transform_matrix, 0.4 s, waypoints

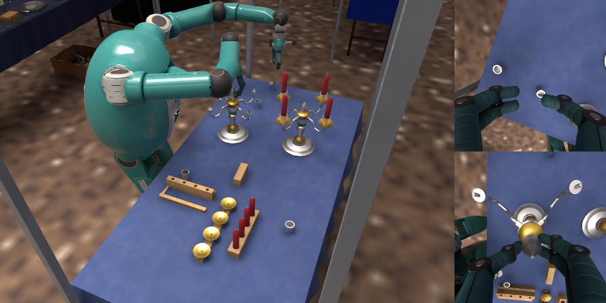R 360 95 988, 2 1 -100, 100 -9 2, 21, tips 0 -19 145, 12 20 147, -12 18 146. L 545 389 966, 0 0 -100, 12 -99 0, 30, tips 0 24 129, 12 -23 130, -12 -23 130. Base. Camera 516 -1295 1883, -10 75 -66, 99 12 -2
right matrix: 0.086 0.996 0.019 0.360 0.996 -0.086 0.006 0.095 0.008 0.019 -1.000 0.988; gripper: 0.021; thumb: 0.000 -0.019 0.145; index: 0.012 0.020 0.147; middle: -0.012 0.018 0.146
left matrix: 0.992 0.125 0.003 0.545 0.125 -0.992 -0.004 0.389 0.002 0.005 -1.000 0.966; gripper: 0.030; thumb: 0.000 0.024 0.129; index: 0.012 -0.023 0.130; middle: -0.012 -0.023 0.130
base: 0.000 0.000 0.000

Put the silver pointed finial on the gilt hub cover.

right matrix: 0.088 0.996 0.013 0.360 0.996 -0.088 0.009 0.095 0.010 0.012 -1.000 0.986; gripper: 0.007; thumb: 0.000 0.004 0.134; index: 0.012 -0.002 0.138; middle: -0.012 0.000 0.139
left matrix: 0.992 0.125 0.003 0.545 0.125 -0.992 -0.005 0.388 0.003 0.005 -1.000 0.966; gripper: 0.031; thumb: 0.000 0.025 0.130
